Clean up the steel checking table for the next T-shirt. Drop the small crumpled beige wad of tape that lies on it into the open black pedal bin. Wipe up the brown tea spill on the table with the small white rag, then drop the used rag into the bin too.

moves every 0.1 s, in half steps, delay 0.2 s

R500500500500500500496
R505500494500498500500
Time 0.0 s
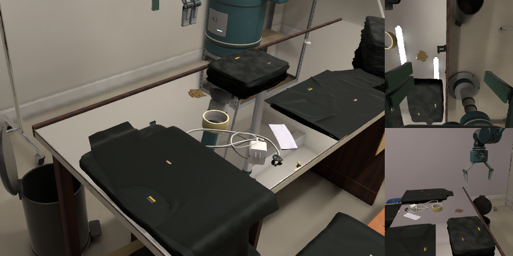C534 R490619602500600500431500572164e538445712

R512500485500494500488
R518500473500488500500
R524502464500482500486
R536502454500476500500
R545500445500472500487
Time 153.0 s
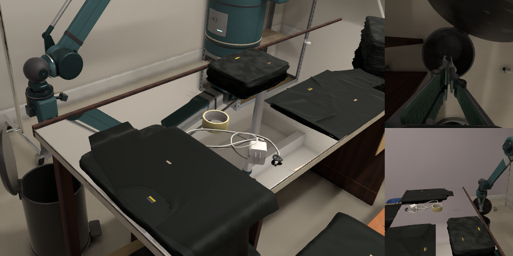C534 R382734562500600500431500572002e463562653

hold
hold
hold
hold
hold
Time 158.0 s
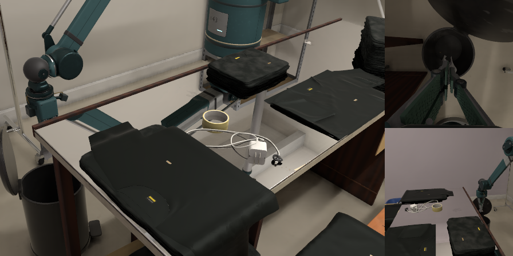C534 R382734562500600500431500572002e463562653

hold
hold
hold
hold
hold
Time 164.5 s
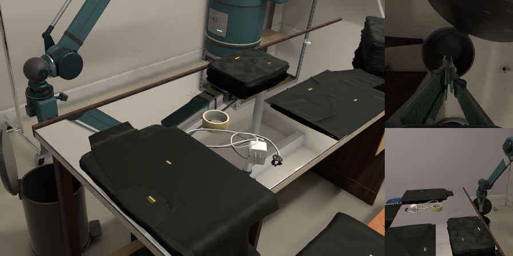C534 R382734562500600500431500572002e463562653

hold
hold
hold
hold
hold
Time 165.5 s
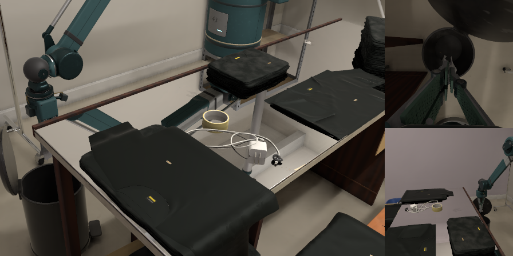C534 R382734562500600500431500572002e463562653

hold
hold
hold
hold
hold
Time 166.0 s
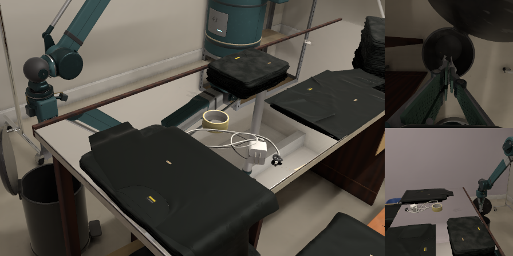C534 R382734562500600500431500572002e463562653

hold
hold
hold
hold
hold
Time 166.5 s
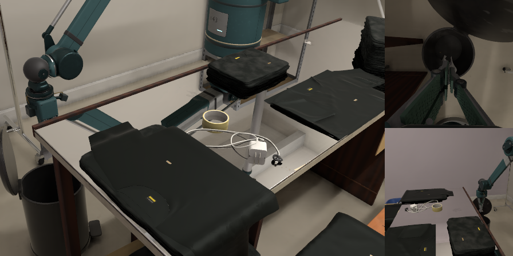C534 R382734562500600500431500572002e463562653

hold
hold
hold
hold
hold
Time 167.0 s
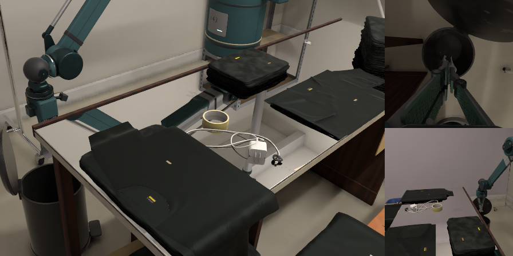C534 R382734562500600500431500572002e463562653

hold
hold
hold
hold
hold
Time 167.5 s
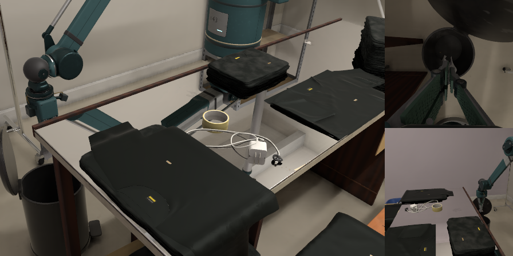C534 R382734562500600500431500572002e463562653

hold
hold
hold
hold
hold
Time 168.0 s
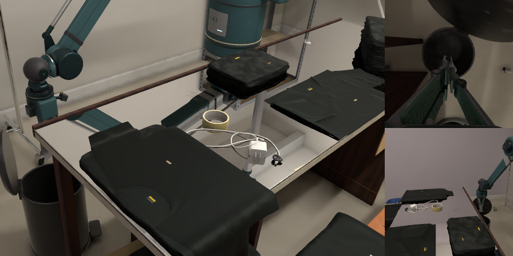C534 R382734562500600500431500572002e463562653

hold
hold
hold
hold
hold
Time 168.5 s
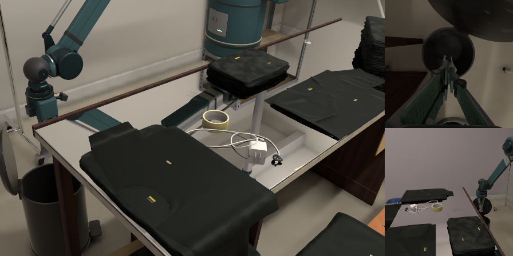C534 R382734562500600500431500572002e463562653

hold
hold
hold
hold
hold
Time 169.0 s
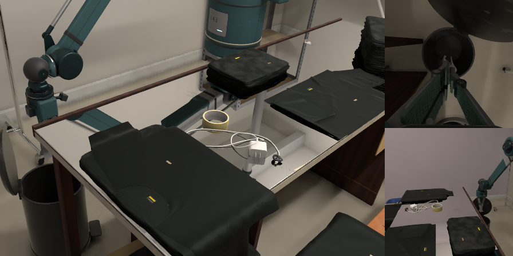C534 R382734562500600500431500572002e463562653

hold
hold
hold
hold
hold
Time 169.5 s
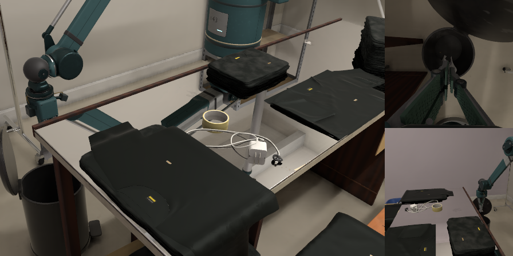C534 R382734562500600500431500572002e463562653

hold
hold
hold
hold
R500500500500500500540
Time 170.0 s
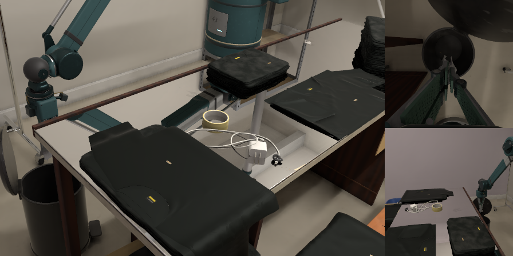C534 R382734562500600500431500572002e463562653

R500500500500500500540
R500500500500500500540
R500500500500500500540
R500500500500500500540
R500500500500500500540
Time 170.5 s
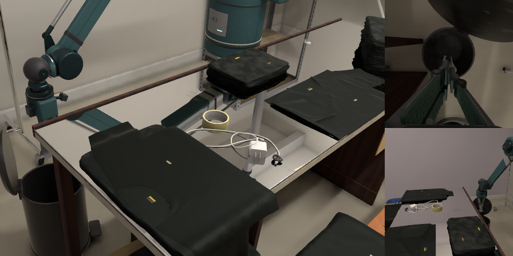C534 R382734562500600500431500572011e463562653

R500500500500500500540
R500500500500500500540
R500500500500500500540
R500500500500500500531
hold
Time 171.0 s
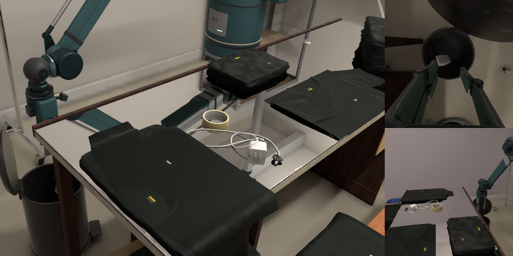C534 R382734562500600500431500572080e463562653

hold
hold
hold
R500488500500500500503
R501474502500500500508
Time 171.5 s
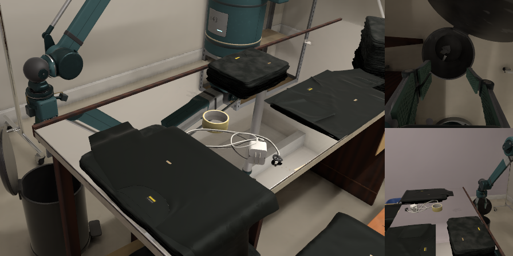C534 R382734562500600500431500572090e463562653

R504458502
R504446502500500500508
R505430507
R505420511500500500508
R508414516
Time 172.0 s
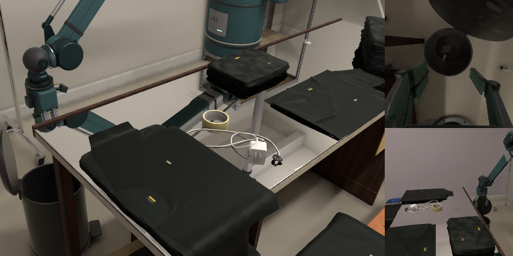C534 R382721562500600500431500572106e464550654

R512416518500500500509
R515416519
R520416518502500499508
R520418518
R518422519502500499508
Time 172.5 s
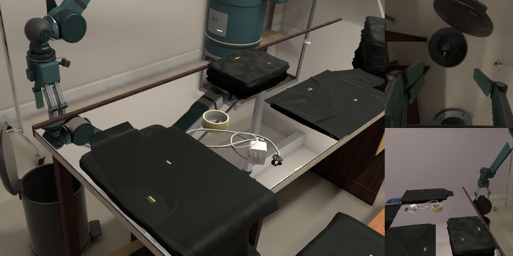C534 R386697567499600500431500572131e469527660

R521424524
R527424525501500497508
R529424529
R530426530502500499509
R531426535
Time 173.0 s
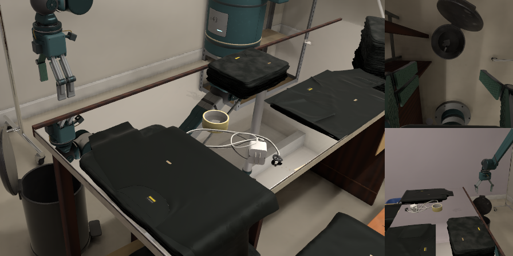C534 R393675574500600499431500572147e476506667

R529430536502500499505
R527440532
R525452526502500499503
R518462519
R512472511
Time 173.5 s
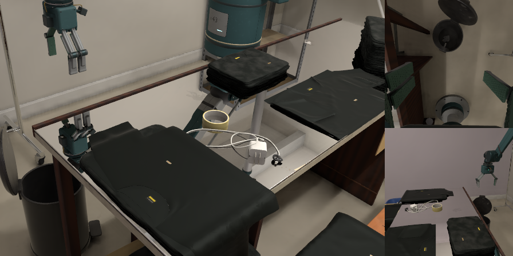C534 R401657583499600500431500572164e485489677

R506488505
R501498502
hold
hold
hold
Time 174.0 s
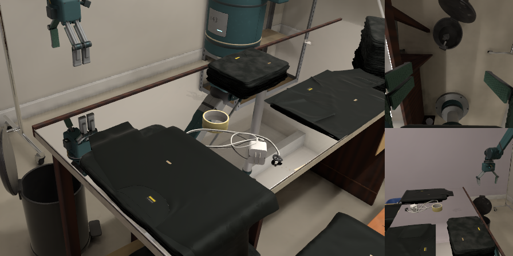C534 R402654584500600500431500572164e486486679

hold
hold
hold
hold
hold
